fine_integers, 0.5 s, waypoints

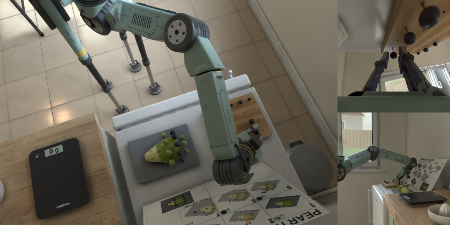R 843 169 908, -15 71 -69, -98 -3 17, 25. Base. Camera 861 -132 1699, -30 14 -94, 59 81 -6
84312,16878,90823,-17721,18469,9230,2460,0,0,0

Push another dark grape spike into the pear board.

84468,17142,90728,-17729,18469,9224,2461,-9,-46,0
